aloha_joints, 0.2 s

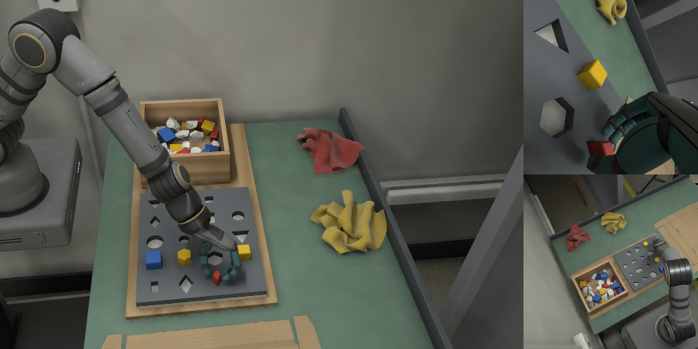R joints 12 30 -13 115 76 -5 -91, 473 -222 55, -14 -31 -94, 97 -25 -6, 25, tips 13 20 104, 18 58 105, 3 58 105. Torso joints 505. Base. Camera 421 -851 897, 15 72 -67, 99 -16 5
[0.212, 0.531, -0.231, 2.008, 1.319, -0.089, -1.594, 0.31, 0.013, 0.020, 0.104, 0.018, 0.058, 0.105, 0.003, 0.058, 0.105, 0.505, 0.000, 0.000, 0.000]

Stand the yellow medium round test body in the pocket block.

[0.050, 0.535, -0.407, 2.016, 1.378, -0.027, -1.602, 0.38, 0.013, 0.017, 0.104, 0.018, 0.062, 0.105, 0.003, 0.062, 0.105, 0.505, 0.000, 0.000, 0.000]
